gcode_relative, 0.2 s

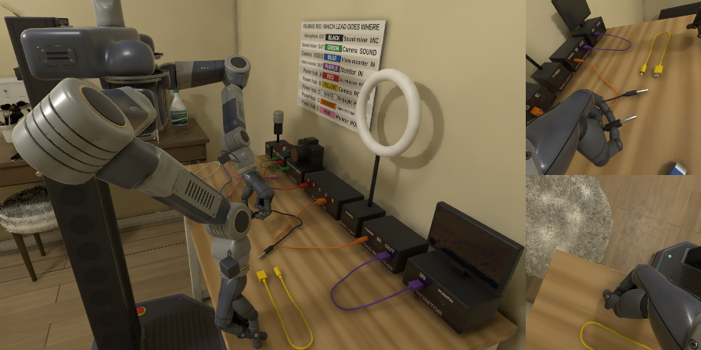R 252 -495 26, 61 -35 -71, -77 -3 -64, 0, tips 30 55 118, 19 39 120, 6 45 63, -10 43 56, -22 42 51. L 343 -129 51, -24 -15 -96, -72 69 7, 2, tips 18 -34 106, 19 -57 108, 7 -46 63, -11 -43 56, -22 -41 51. Base. Camera 131 -900 567, 27 87 -43, 96 -29 0

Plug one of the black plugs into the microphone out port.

T2 G91 G1 X8.1 Y12.9 Z3.3 A0.7 B0.6 C6.7 S0.0
